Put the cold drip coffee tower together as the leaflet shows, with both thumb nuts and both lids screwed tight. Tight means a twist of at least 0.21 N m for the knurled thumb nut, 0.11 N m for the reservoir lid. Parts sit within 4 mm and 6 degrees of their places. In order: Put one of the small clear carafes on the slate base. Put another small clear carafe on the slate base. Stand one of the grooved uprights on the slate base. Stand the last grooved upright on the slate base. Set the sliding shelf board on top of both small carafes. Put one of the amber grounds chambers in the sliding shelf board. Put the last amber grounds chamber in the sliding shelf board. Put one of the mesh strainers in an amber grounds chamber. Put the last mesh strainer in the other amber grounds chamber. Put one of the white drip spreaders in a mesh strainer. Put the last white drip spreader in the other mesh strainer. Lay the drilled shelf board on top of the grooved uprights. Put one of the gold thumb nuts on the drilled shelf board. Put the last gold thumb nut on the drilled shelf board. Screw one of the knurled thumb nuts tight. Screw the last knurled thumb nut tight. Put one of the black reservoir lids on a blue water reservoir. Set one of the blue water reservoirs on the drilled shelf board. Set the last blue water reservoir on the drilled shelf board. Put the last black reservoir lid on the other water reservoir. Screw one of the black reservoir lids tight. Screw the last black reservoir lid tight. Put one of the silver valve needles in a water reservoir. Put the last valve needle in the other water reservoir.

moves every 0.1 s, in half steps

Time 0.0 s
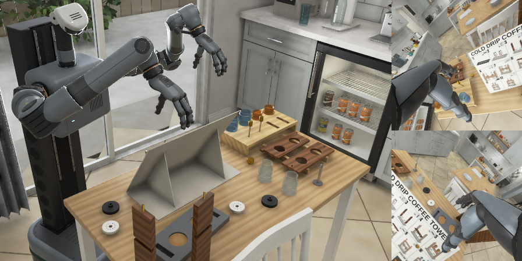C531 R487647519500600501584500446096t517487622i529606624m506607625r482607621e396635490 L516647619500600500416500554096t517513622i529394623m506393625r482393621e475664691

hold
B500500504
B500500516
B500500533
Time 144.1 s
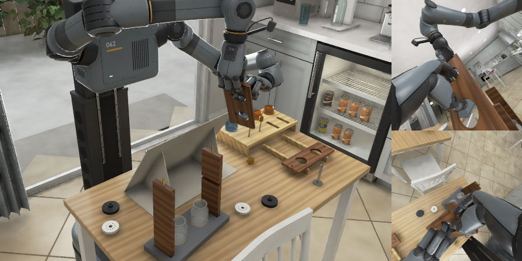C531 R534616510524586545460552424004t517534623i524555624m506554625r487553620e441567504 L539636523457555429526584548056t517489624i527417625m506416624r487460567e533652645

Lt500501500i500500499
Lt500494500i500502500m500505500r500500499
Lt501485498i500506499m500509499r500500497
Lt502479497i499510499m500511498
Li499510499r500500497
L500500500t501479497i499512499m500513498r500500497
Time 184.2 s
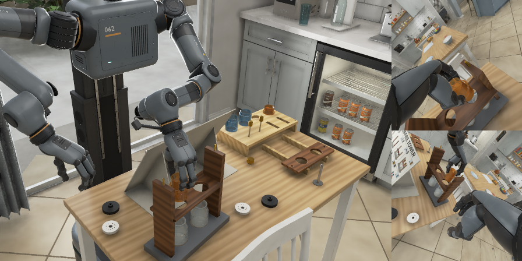C531 R425662458500600500598501482041t517518624i526575625m506576625r485576621e340572510 L492672472500600500441500581040t517479623i526422624m506422625r487458557e512638575

L498510501
L500510500
L500510500
L500510500
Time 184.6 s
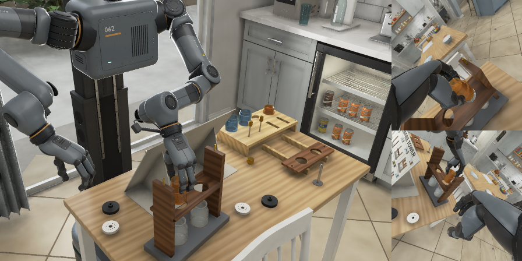C531 R425662458500600500598501482041t517518624i526575625m506576625r485576621e340572510 L492675472500600500441500581040t517479623i526422624m506422625r487458557e512638576

L500510500
L501512502
L499512503
L500512500
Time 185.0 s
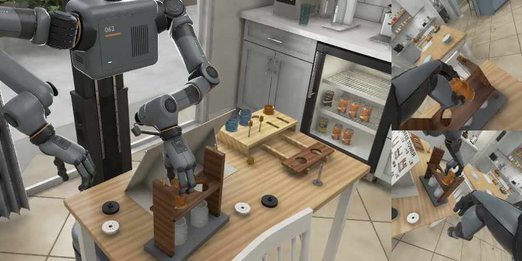C531 R425662458500600500598501482041t517518624i526575625m506576625r485576621e340572510 L492677472500600500441500581040t517479623i526422624m506422625r487458557e511639576

L500510500
L500510500
L498512501
L498512501
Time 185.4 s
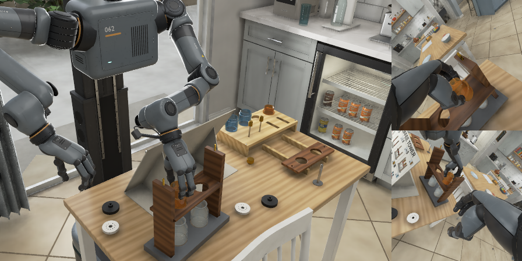C531 R425662458500600500598501482041t517518624i526575625m506576625r485576621e340572510 L491680472500600500441500581040t517479623i526422624m506422625r487458557e511640576

L501510502
L500508500
L500510500
L500510500
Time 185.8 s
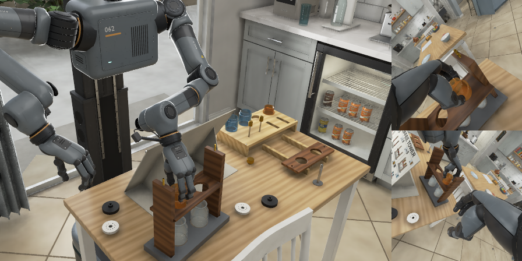C531 R425662458500600500598501482041t517518624i526575625m506576625r485576621e340572510 L491682472500600500441500581040t517479623i526422624m506422625r487458557e510640577

L500510500
L500510500
L501512502
L501512502
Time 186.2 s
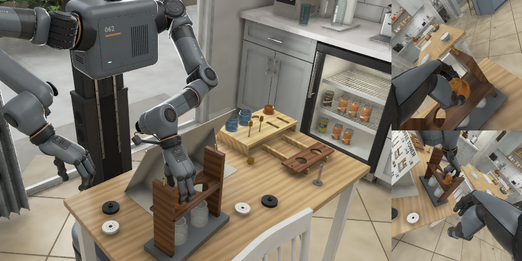C531 R425662458500600500598501482041t517518624i526575625m506576625r485576621e340572510 L492685472500600500441500581040t517479623i526422624m506422625r487458557e510641577

L500510500
L500510500
L500510500
L500510500
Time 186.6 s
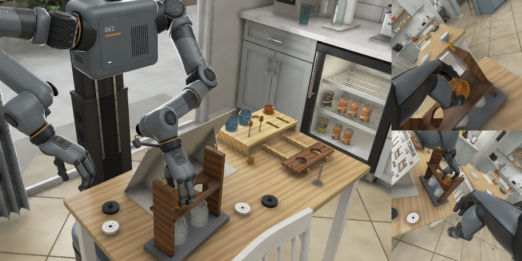C531 R425662458500600500598501482041t517518624i526575625m506576625r485576621e340572510 L492687472500600500441500581040t517479623i526422624m506422625r487458557e509642577

L500508500
L500506500
L500500500
hold
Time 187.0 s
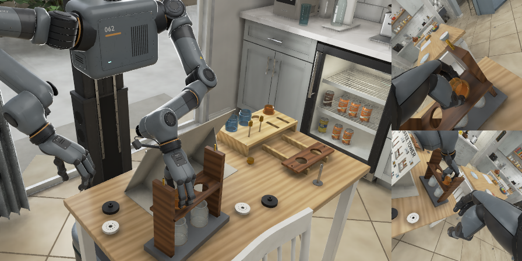C531 R425662458500600500598500482041t517518624i526575625m506576625r485576621e340572510 L492687472500600500441500581040t517479623i526422624m506422625r487458557e509642577

L500500500
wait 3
Lt500493499i500503500m500504499
Lt500499500i500501500m500501500
Lt500501500i500499500m500499500
Lt500501500i500498500m500498500
Lt500502500i500498500m500498500
Lt500502500i500497500m500497500
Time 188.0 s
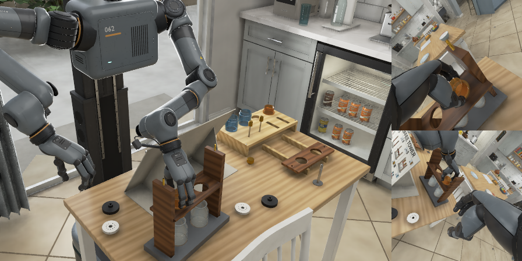C531 R425662458500600500598501482041t517518624i526575625m506576625r485576621e340572510 L492687472500600500441500581044t517481623i527420625m506419625r487458557e509642577

Lt500510500i501493500m500493500r500501503
Lt500514500i501489500m500490500r500501505
Li501493500m500493500r500501505
Li500498500m500498500r500501506
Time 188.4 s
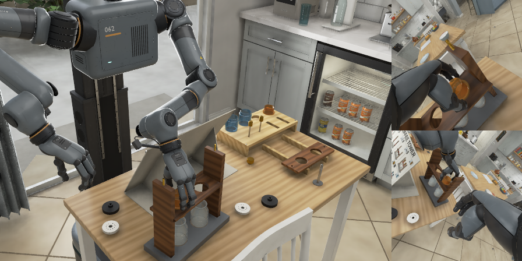C531 R425662458500600500598501482041t517518624i526575625m506576625r485576621e340572510 L492688472500600500441500581066t517493624i528410625m506410625r487459562e509642577

hold
Lr500500503
hold
Lr500500501
L501496502
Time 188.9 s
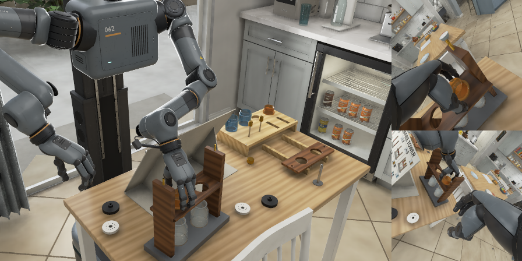C531 R425662458500600500598501482041t517518624i526575625m506576625r485576621e340572510 L492688472500600500441500581068t516495623i527411625m506411625r487460566e509642577

L501490502
L501482502
L500470500
L500458500
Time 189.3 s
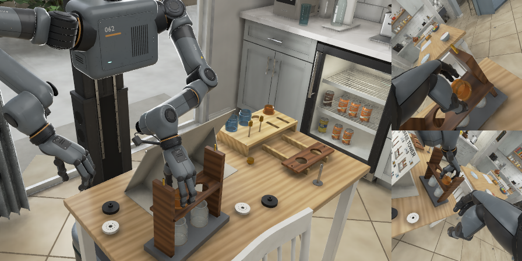C531 R425662458500600500598501482041t517518624i526575625m506576625r485576621e340572510 L492684472500600500441500581068t516495623i527411625m506411625r487460566e510641577

L504446499
L518442496500502500500
L546450492499508498500
L573466489497512499500
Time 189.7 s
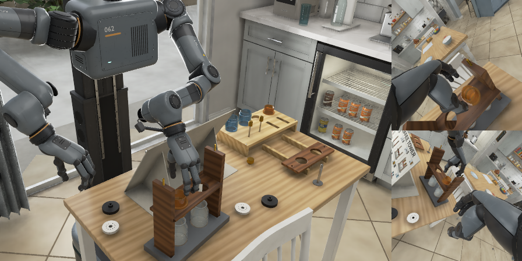C531 R425662458500600500598500482041t517518624i526575625m506576625r485576621e340572510 L496672471501600500444501583068t517495623i527411625m506411625r487460566e513638576

L588484484495512498500e541480513
L593496486495512498500
L597502493495514498500
L594506509495512498500
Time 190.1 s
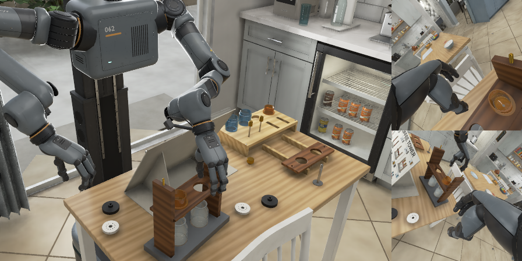C531 R425662458500600500598501482041t517518624i526575625m506576625r485576621e340572510 L516671468502600496452504588068t517495623i527411625m506411625r487460566e521634580

L588510528495510498500
L580512548495510498500
L569512565493508498500e544510578
L556514576495506498500
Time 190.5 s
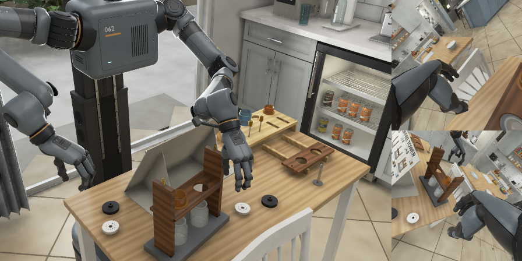C531 R425662458500600500598500482041t517518624i526575625m506576625r485576621e340571510 L533673478503600492458509591068t517495623i527411625m506411625r487460566e530636593

L547516581496506499500
L544518584496504499500
L543518585497504499500
L544518584497504499500
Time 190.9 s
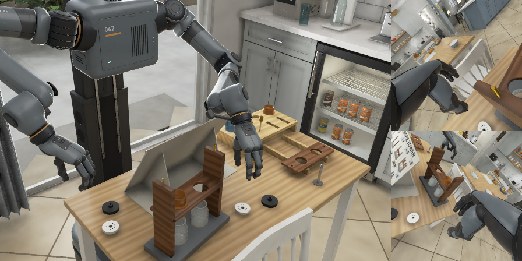C531 R425662458500600500598500482041t517518624i526575625m506576625r485576621e340571510 L543676495504599489462512592068t517495623i527411625m506411625r487460566e536638614

L546520583497504499500
L546520583497504499500e512484589
L544518584497504499500
L544518584496504499500
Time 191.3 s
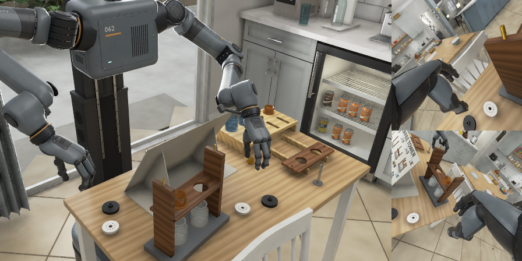C531 R425662458500600500598501482041t517518624i526575625m506576625r485576621e340571510 L553681513505599486465515592068t517495623i527411625m506411625r487460566e538636633

L544516584496504499500
L544514584497504499500
L544512584
L544512584500502500500
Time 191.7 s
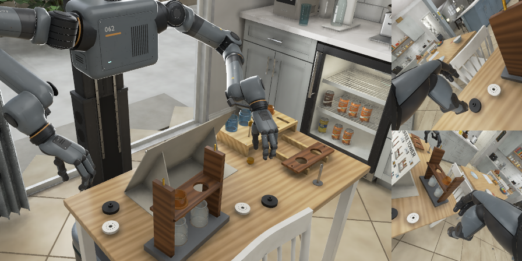C531 R425662458500600500598500482041t517518624i526575625m506576625r485576621e340571510 L563684532506598483468518593068t517495623i527411625m506411625r487460566e538629650

L544510582498504501500
L542510583
L541510585500502500500
L539510588502502499500
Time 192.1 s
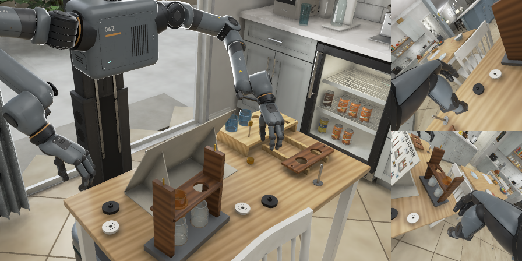C531 R425662458500600500598500482041t517518624i526575625m506576625r485576621e340571510 L572686550505598482470519594068t517495623i527411625m506411625r487460566e537616663

L539508588502502499500
L539506588503502501500
L539506586
L534504577503500501500
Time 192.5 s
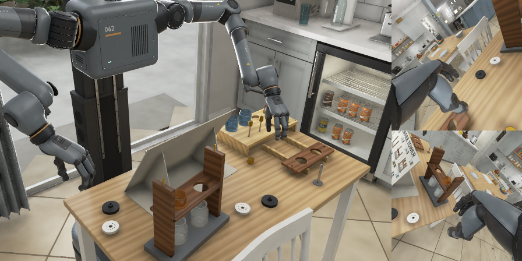C531 R425662458500600500598500482041t517518624i526575625m506576625r485576621e340571510 L580687569505598483471518594068t517495623i527411625m506411625r487460566e537599668

L521504554
L513500531503502501500
Re501500502 L508502523e510458481
L512500523502500499500e506464481
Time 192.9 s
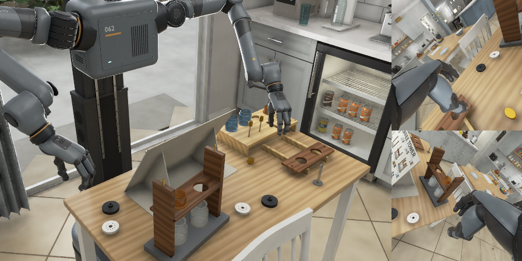C531 R425662458500600500598501482041t517518624i526575625m506576625r485576621e340571510 L584688578505599484472517594068t517495623i527411625m506411625r487460566e538587665

L511502524e505470485
L507502525503500501500
L506502528
L515502550
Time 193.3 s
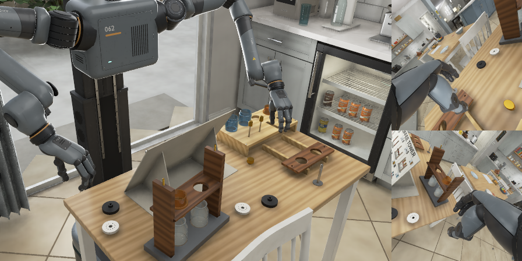C531 R425662458499600500598501482041t517518624i526575625m506576625r485576621e340571510 L586688583505599485471515595068t517495623i527411625m506411625r487460566e538582664

L528502573503502501500
L531504587503502503500
L532506591503500503500
L534506590503500501500
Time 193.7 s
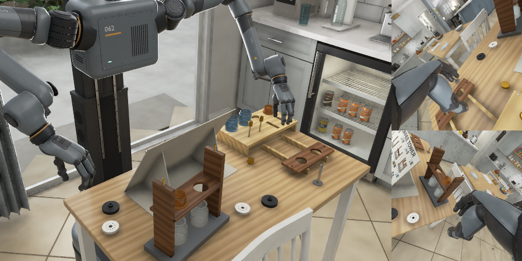C531 R425662458500600500598501482041t517518624i526575625m506576625r485576621e340571510 L592688601504599487472513595068t517495623i527411625m506411625r487460566e536580666

L536502589503502501500
L534502590504502501500
L536500589504500501500
L529504589503500501500
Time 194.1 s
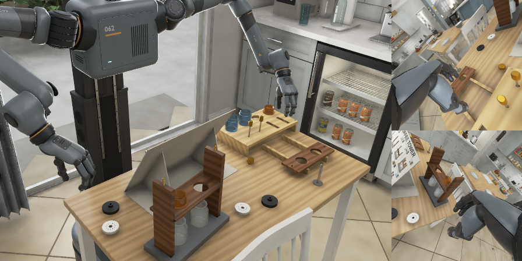C531 R425662458500600500598500482041t517518624i526575625m506576625r485576621e340571510 L600689620503599490472511596068t517495623i527411625m506411625r487460566e536581667

L523506589503500501500
L515510592505500502500
L506510595507502502500
L496512592
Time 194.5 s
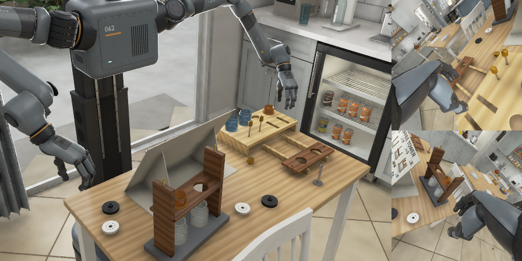C531 R425662458500600500598501482041t517518624i526575625m506576625r485576621e340571510 L603690640502600493473507596068t517495623i527411625m506411625r487460566e536583667

L490512593504500501500
L481516591507500502500
L475520587509500501500
L473528580507500502500
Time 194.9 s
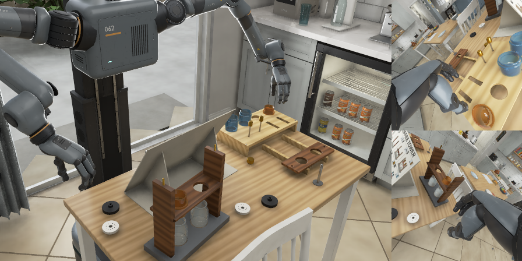C531 R425662458500600500598501482041t517518624i526575625m506576625r485576621e340571510 L599694660501600497473503596068t517495623i527411625m506411625r487460566e535585669

L478534569505500502500
L484546550505500502500e510540492
L491558529
L495556510
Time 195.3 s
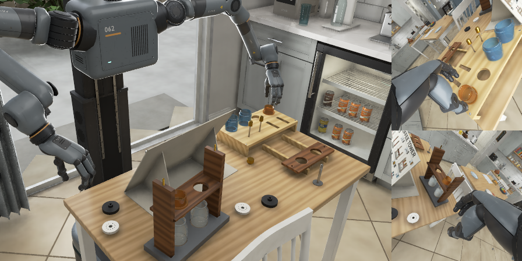C531 R425662458500600500598501482041t517518624i526575625m506576625r485576621e340572510 L596703671499600500474500596068t517495623i527411625m506411625r487460566e537594668

L496552506
L498542501
L500534500
L500526500
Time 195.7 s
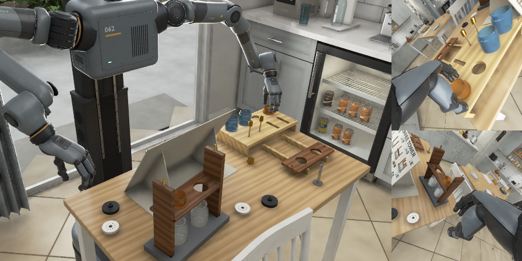C531 R425662458500600500598501482041t517518624i526575625m506576625r485576621e340572510 L595713672499600500473500596068t517495623i527411625m506411625r487460566e537604666

L500518500
L500510500
hold
hold
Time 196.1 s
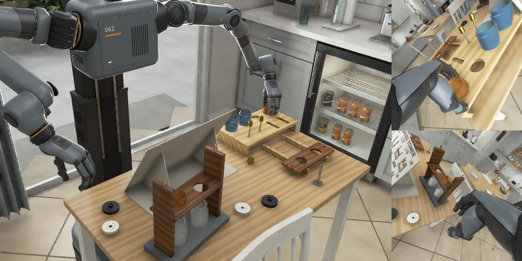C531 R425662458500600500598501482041t517518624i526575625m506576625r485576621e340572510 L595716672499600500473500596068t517495623i527411625m506411625r487460566e537606666

hold
Lt500495500i500505500m500504500
Lm500505500
Lt500495500i500505500m500505500
Lt500495500i500505500m500505500
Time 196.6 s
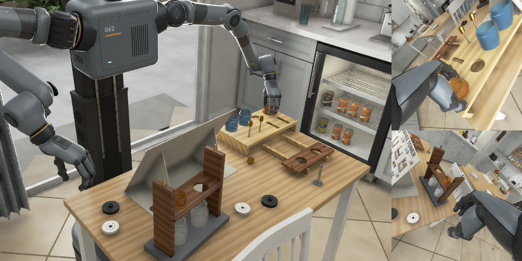C531 R425662458500600500598501482041t517518624i526575625m506576625r485576621e340572510 L595715672499600500473499596058t517491623i527416625m506416625r487460566e537606666

Lt500496500i500505500m500505500
Lt500496500i500505500m500505500
Lt500496500i500505500m500505500
Lt500496500i500499500m500501500
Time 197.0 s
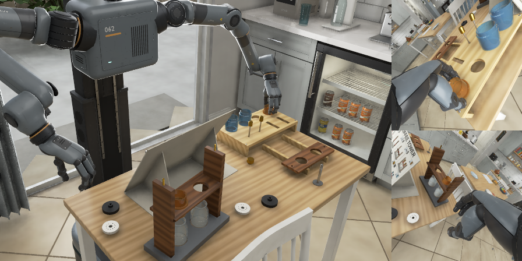C531 R425662458500600500598501482041t517518624i526575625m506576625r485576621e340572510 L595715672499600500473500596048t517486623i526421625m506420625r487460566e537606666

Lt500496500i500499500
L499500503t500496500
Lt500496500
Lt500496500
Lt500497500
Lt500497500
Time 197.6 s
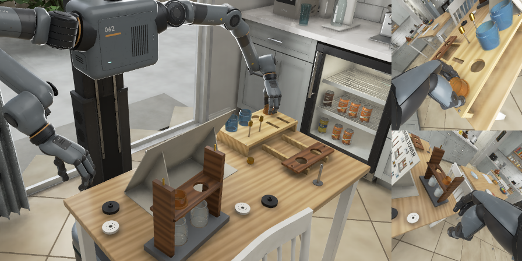C531 R425662458500600500598501482041t517518624i526575625m506576625r485576621e340572510 L595715672499600500473500596044t517479624i527419625m506419625r487460566e537606666

Lt500501500i500501500
Lt500496499i500503500m500504499r500500499
Lt501491498i500506499m500507498r500500497
Lt501488498i499507499m500508498
Lr500500497
Lm500508498r500500497
Lr500500497
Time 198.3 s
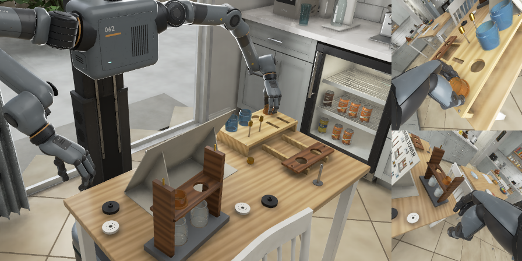C531 R425662458500600500598501482041t517518624i526575625m506576625r485576621e340572510 L595715672499600500473500596041t517478623i526421624m506420625r487460562e537606666

Lr500500497
hold
Lr500499497
hold
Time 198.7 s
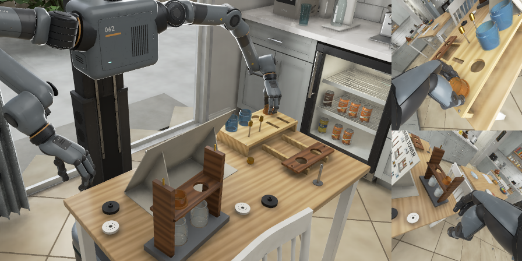C531 R425662458500600500598501482041t517518624i526575625m506576625r485576621e340572510 L595715672499600500473500596041t517478623i526421624m506420625r487459558e537606666

L500498500
L500490500r500499499
L500480500
L498470501
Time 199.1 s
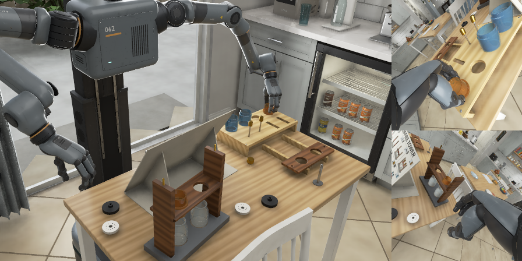C531 R425662458499600500598501482041t517518624i526575625m506576625r485576621e340572510 L595713672499600500473499596041t517478623i526421624m506420625r487458557e537604666

L498458501
L500446500
L502436495
L507430483
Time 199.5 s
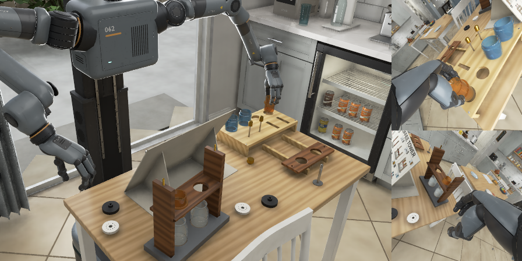C531 R425662458499600500598501482041t517518624i526575625m506576625r485576621e340572510 L595701671500600501473499596041t517478623i526421624m506420625r487458557e536593669

L511432464498500501500
L520446442497500499500
L528462422496500499500
L531474413494500500500
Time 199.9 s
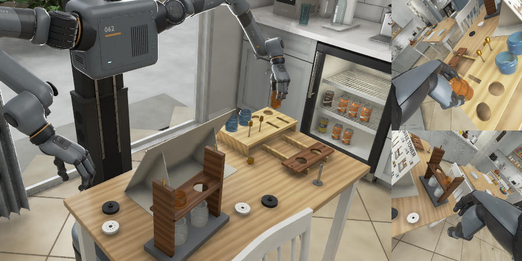C531 R425662458500600500598501482041t517518624i526575625m506576625r485576621e340572510 L600690658500600499473501596041t517478623i526421624m506420625r487458557e534583669

L526480410
L518482411496500499500
L509484410
L499488407496500499500
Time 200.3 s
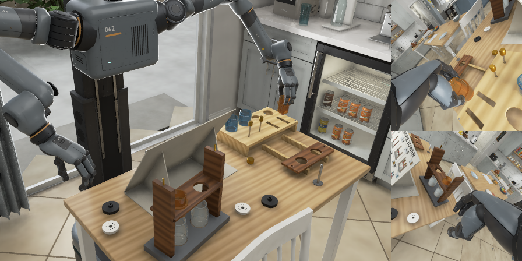C531 R425662458499600500598501482041t517518624i526575625m506576625r485576621e340572510 L603687638500600496473504596041t517478623i526421624m506420625r487458557e535581668

L490492406495498498500
L479496405
L474498407497500499500
L472500408497500499500
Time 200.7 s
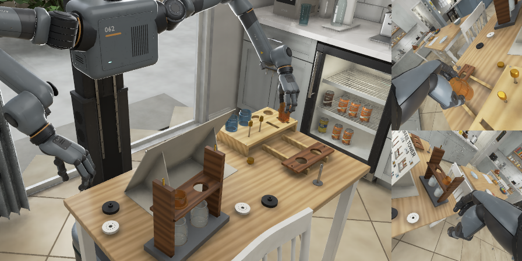C531 R425662458499600500598501482041t517518624i526575625m506576625r485576621e340572510 L599687618502600494473506596041t517478623i526421624m506420625r487458557e535580668

L471502411
L469504411496498499500
L469506413
L468506416
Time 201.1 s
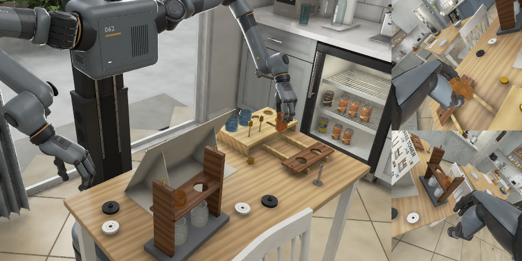C531 R425662458499600500598501482041t517518624i526575625m506576625r485576621e340572510 L593688599502600492471508595041t517478623i526421624m506420625r487458557e537581666

L468504414497500499500e515508482
L466506410
L467504408497500499500
L469502407497498499500
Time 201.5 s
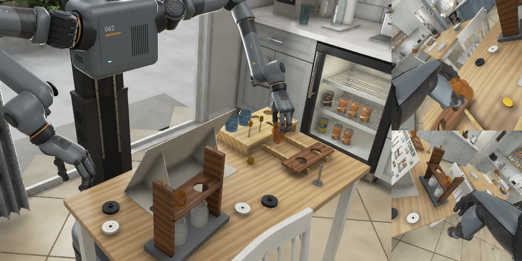C531 R425662458500600500598501482041t517518624i526575625m506576625r485576621e340571510 L586689579502600491471510595041t517478623i526421624m506420625r487458557e540584662

L467500408
L466498410
L466494410497500499500
L462494411
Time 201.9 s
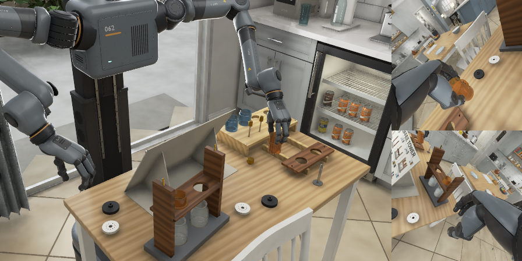C531 R425662458499600500598501482041t517518624i526575625m506576625r485576621e340571510 L578689559503599490471511595040t517478623i526421624m506421624r487458557e544593657

L461494412
L461492414500498500500
L460492417
L460492417
